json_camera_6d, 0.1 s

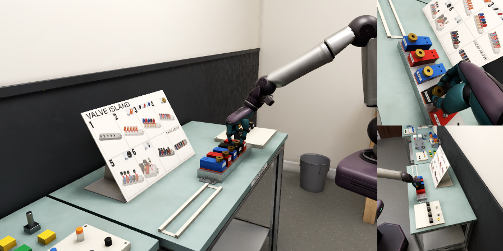R 183 62 1100, 3 96 27, -99 7 -14, 9, tips 15 31 124, 15 65 125, 6 45 62, -10 42 56, -22 42 51. Base. Camera 472, -3 -96 -29
{"arm": {"position": [0.183, 0.062, 1.100], "rotation": [0.148, 0.259, -0.954, -0.989, 0.066, -0.136], "gripper": 0.009, "thumb": [0.015, 0.031, 0.124], "index": [0.015, 0.065, 0.125], "middle": [0.006, 0.045, 0.062], "ring": [-0.010, 0.042, 0.056], "little": [-0.022, 0.042, 0.051]}, "base": [0.000, 0.000, 0.000]}

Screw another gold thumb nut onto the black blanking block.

{"arm": {"position": [0.184, 0.063, 1.100], "rotation": [-0.190, 0.269, -0.944, -0.981, -0.024, 0.191], "gripper": 0.000, "thumb": [0.016, 0.043, 0.121], "index": [0.017, 0.052, 0.121], "middle": [0.006, 0.045, 0.062], "ring": [-0.010, 0.042, 0.056], "little": [-0.021, 0.042, 0.051]}, "base": [0.000, 0.000, 0.000]}
